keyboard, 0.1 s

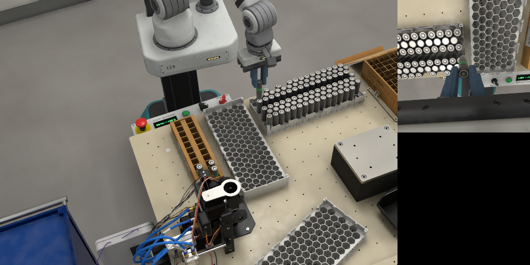R 81 976 1016, -1 100 0, -94 -1 -34, 17. Camera 1144, -7 76 65, 100 9 0

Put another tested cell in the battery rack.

> d13 f1 w13 x17
